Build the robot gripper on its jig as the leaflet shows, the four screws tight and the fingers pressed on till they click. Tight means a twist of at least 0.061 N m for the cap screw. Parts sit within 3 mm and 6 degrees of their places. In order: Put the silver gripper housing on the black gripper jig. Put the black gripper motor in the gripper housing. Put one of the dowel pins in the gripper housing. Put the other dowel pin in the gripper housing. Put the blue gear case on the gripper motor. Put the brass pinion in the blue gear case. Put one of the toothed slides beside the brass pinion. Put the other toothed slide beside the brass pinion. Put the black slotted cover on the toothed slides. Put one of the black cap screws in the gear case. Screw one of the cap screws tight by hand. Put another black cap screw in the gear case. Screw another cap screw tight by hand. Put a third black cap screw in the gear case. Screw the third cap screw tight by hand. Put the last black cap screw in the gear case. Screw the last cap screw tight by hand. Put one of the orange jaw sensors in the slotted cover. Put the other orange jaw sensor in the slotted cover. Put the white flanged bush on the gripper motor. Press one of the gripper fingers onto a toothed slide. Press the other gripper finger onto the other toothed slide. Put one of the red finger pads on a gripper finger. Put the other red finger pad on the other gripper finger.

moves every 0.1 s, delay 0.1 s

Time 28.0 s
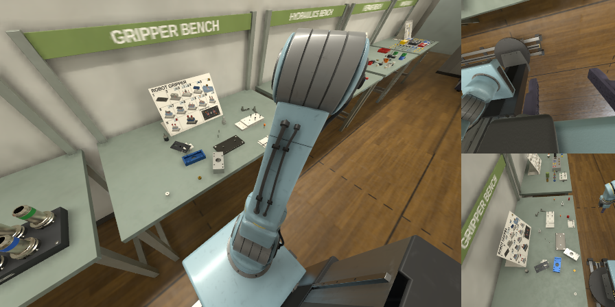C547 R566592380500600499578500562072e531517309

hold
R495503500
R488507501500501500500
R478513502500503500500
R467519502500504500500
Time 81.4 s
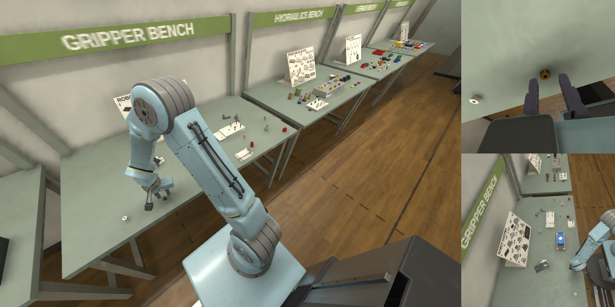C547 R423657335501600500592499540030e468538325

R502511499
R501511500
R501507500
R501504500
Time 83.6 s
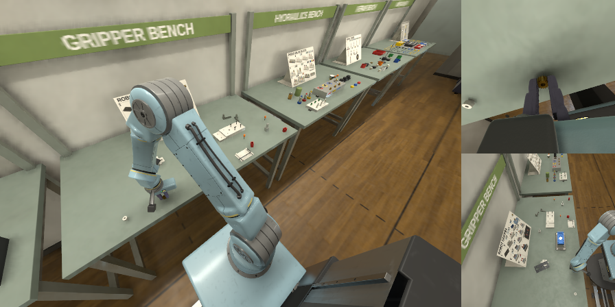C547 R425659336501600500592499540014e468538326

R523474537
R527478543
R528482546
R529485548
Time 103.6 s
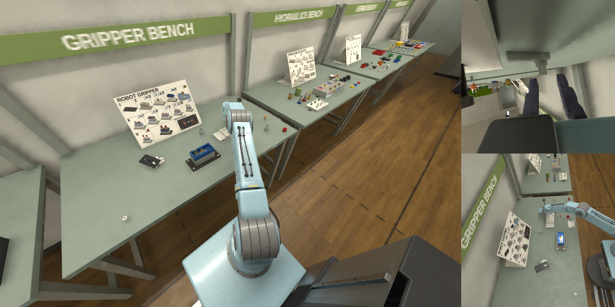C547 R514653494530562572408500538027e510589382

R505510511500501500500
R504508510
R501506507
R500503504
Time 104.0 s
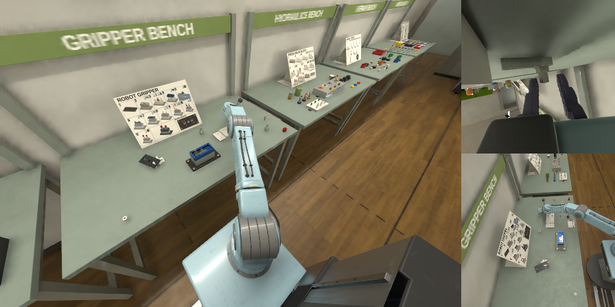C547 R516657498530562572408500539027e512598385

R499500502
R499500501
hold
R500500500500500500472
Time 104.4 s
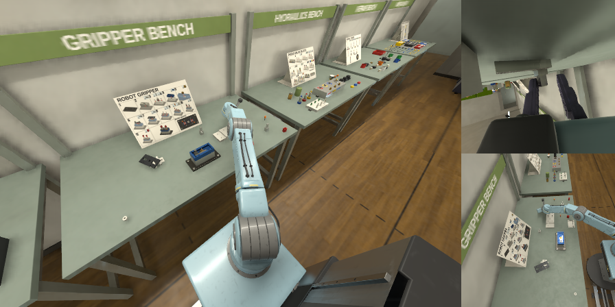C547 R515657499531562572408500539027e511601385

hold
R500500500
hold
hold
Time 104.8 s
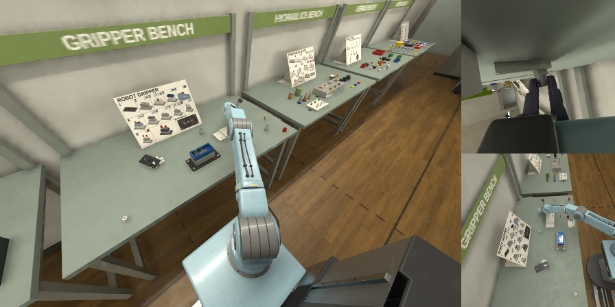C547 R515657499531562572408500539013e511601385

hold
hold
hold
R500491499
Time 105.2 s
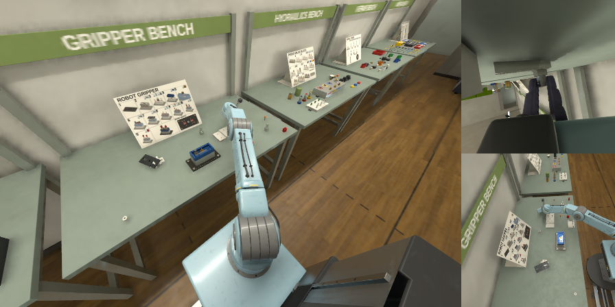C547 R515657499531562572408500539012e511601385

R499481497500502500500
R495469489500507500500
R490463478500511500500
R484465464500516499500
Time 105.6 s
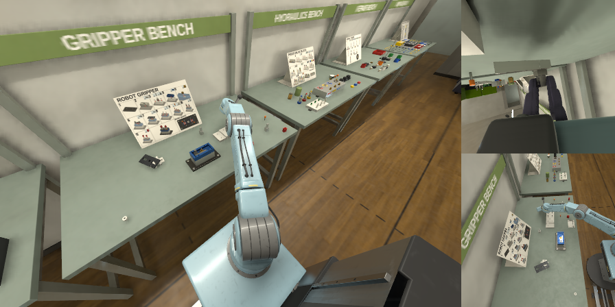C547 R514648496535562570411500545012e510594383

R481473452500520499500
R477483446500522500500e467460478
R477488444500524500500
R477492443499526500500
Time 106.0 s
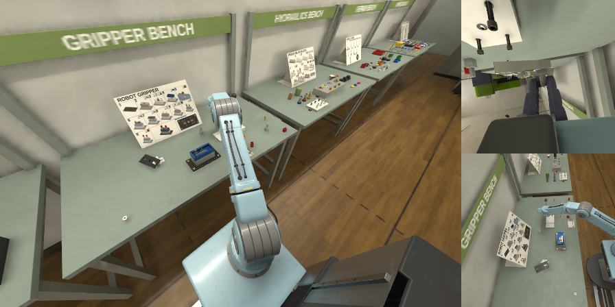C547 R505638476554562557427500569012e497573375

R476494442499527500500
R476494441499528499500
R475494442499528499500
R474494442500527500500
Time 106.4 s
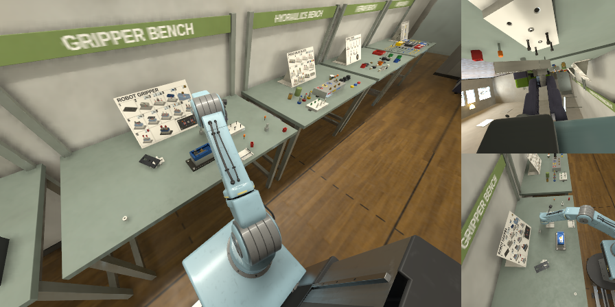C547 R495635451572561532459500591012e483566366

R474495440500527500500
R473495441499525500500
R473495442499523500500
R473496442499521500500e487490484
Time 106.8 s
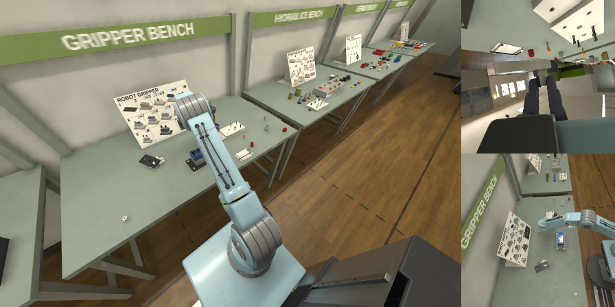C547 R484632425579561503496500600012e473562358

R474498445499519499500
R478501454500515499500
R482506464500510500500
R490510479499505500500
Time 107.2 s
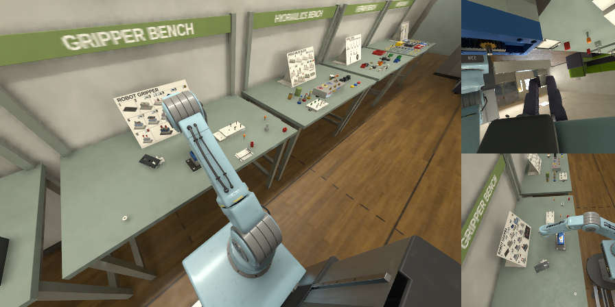C547 R473632404578561485520499598012e468558351

R496513491
R499509497
hold
R499500500
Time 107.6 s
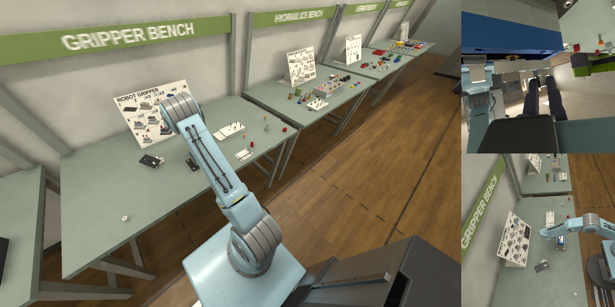C547 R472636400578560482523500597012e466558350

hold
R500500500
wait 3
R500500500
R500502500501501501500
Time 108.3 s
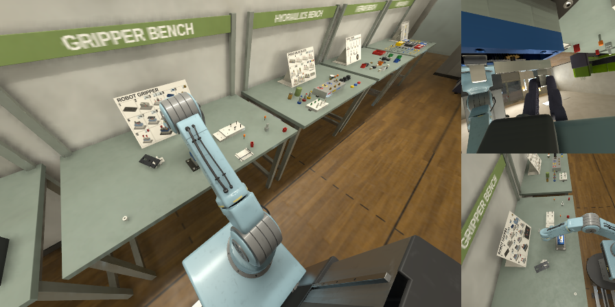C547 R472636400577561482523500597012e466558350

R500503499
R501502499
R500502499
R500502500
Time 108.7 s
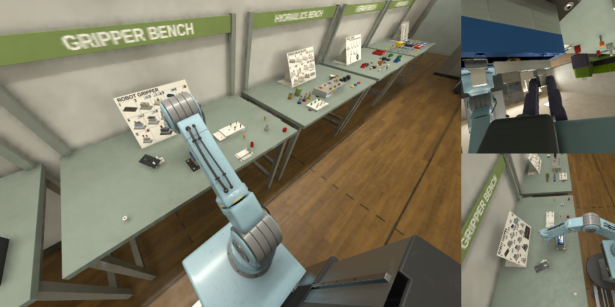C547 R472637400577561482524499597012e467558350

R500503500
R500503500
hold
R499501501
